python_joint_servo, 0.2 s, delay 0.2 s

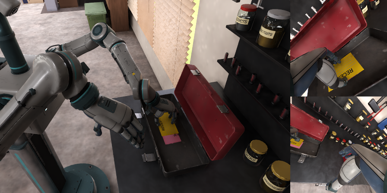R joints 126 62 95 94 51 117 172, 526 -286 357, 0 0 -100, 100 0 0, 93, tips 15 -10 122, 21 103 119, 4 105 123, -13 105 119, -28 101 98. L joints 121 10 55 80 -70 -78 113, 640 13 94, 0 -1 -100, -93 -37 0, 51, tips 16 -13 122, 21 -75 123, 4 -84 124, -12 -74 120, -28 -76 107. Torso joints 754. Camera 641 -612 777, -11 75 -65, 99 14 -1
right.servo_j([2.205, 1.090, 1.666, 1.636, 0.891, 2.034, 3.008])
right.gripper.move(0.093)
right.move_thumb(0.015, -0.010, 0.122)
right.move_index(0.021, 0.103, 0.119)
right.move_middle(0.004, 0.105, 0.123)
right.move_ring(-0.013, 0.105, 0.119)
right.move_little(-0.028, 0.101, 0.098)
left.servo_j([2.105, 0.178, 0.960, 1.394, -1.228, -1.362, 1.964])
left.gripper.move(0.051)
left.move_thumb(0.016, -0.013, 0.122)
left.move_index(0.021, -0.075, 0.123)
left.move_middle(0.004, -0.084, 0.124)
left.move_ring(-0.012, -0.074, 0.120)
left.move_little(-0.028, -0.076, 0.107)
torso.move(0.754)

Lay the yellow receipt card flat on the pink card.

right.servo_j([2.205, 1.091, 1.666, 1.637, 0.891, 2.034, 3.008])
left.servo_j([2.044, 0.177, 0.923, 1.342, -1.293, -1.288, 1.933])
left.gripper.move(0.037)
left.move_thumb(0.016, -0.017, 0.121)
left.move_index(0.021, -0.076, 0.123)
left.move_middle(0.004, -0.079, 0.123)
